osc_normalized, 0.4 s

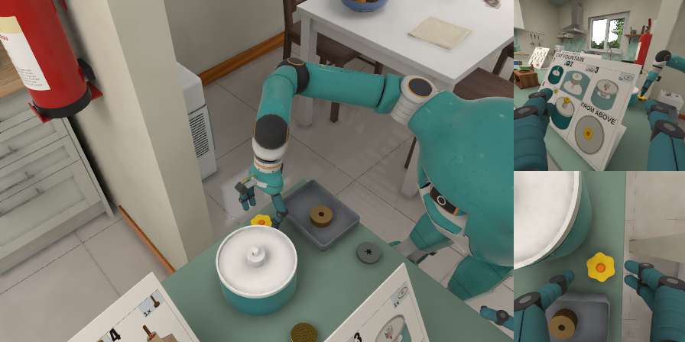R 581 -126 924, 16 8 -98, 35 -94 -2, 71, tips 0 -45 145, 12 43 146, -12 44 146. L 421 377 1079, 80 -59 -7, -59 -81 5, 126, tips 0 75 145, 12 -74 147, -12 -74 147. Base. Camera 799 454 1743, -23 -64 -73, -92 39 -5

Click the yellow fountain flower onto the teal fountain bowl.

[0.017, -0.015, -0.133, 0.000, 0.000, 0.000, -0.14, 0.000, 0.000, 0.000, 0.000, 0.000, 0.000, 0.000, 0.000, 0.000, 0.000, 0.000, 0.000, 0.000, 0.000, 0.000, -1.00, 0.000, 0.000, 0.000, 0.000, 0.000, 0.000, 0.000, 0.000, 0.000, 0.000, 0.000, 0.000]
